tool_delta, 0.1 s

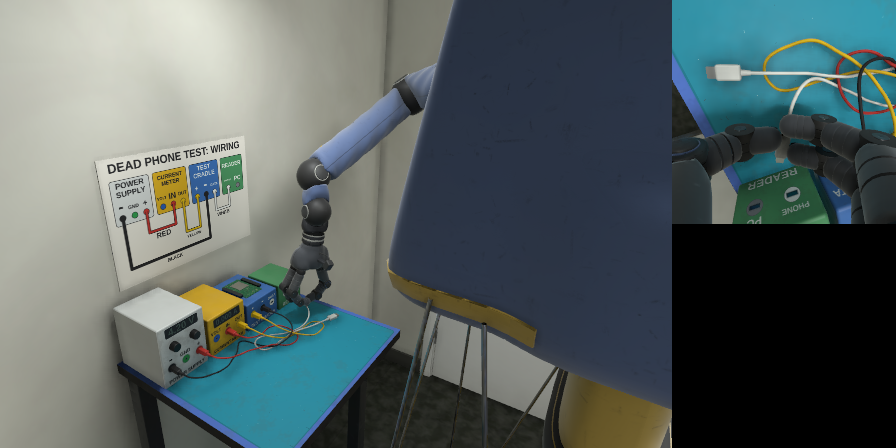R -78 613 999, -13 99 -8, -79 -15 -60, 1, tips 0 -14 159, 15 5 157, -15 14 161. Camera 660, 0 35 94, 100 -1 0

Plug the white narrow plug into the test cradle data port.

R503516500499502482499t500507496i500500500m500490495
